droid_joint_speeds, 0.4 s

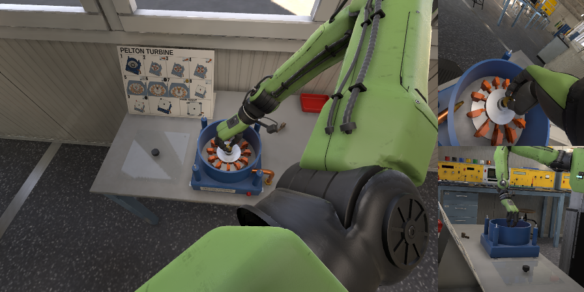R joints -53 119 116 10 63, 371 -290 140, 1 -4 -100, 42 91 -3, 8, tips 10 36 122, 24 57 124, 6 61 125, -10 42 56. Torso joints 705. Base. Head -37 57. Camera 102 -41 707, 43 -33 -84, -61 -80 0

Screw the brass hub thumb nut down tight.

[0.07, -0.24, 0.13, -0.35, 0.40, 1.00, 0.000, 0.000, 0.000, 0.000, 0.000, 0.000, 0.000, 0.000, 0.000, 0.000, 0.000, 0.000, -0.001, 0.000, 0.000, 0.000, 0.00, 0.00]
